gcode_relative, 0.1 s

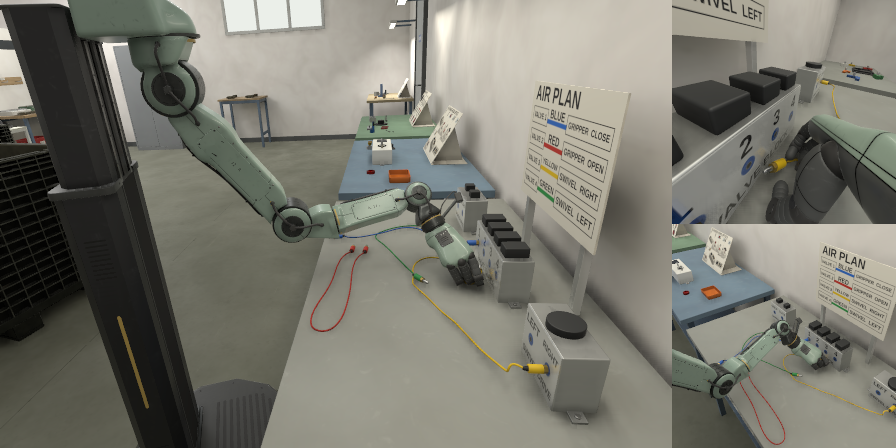R 746 -194 800, 46 -8 -88, -18 -98 0, 22, tips 22 28 129, 22 85 131, 8 53 89, -13 48 80. Base. Camera 200 -975 1343, 21 90 -38, 97 -25 -5

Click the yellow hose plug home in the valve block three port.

G91 G1 X-0.7 Y3.5 Z0.5 A0.0 B0.0 C0.0 S22.3
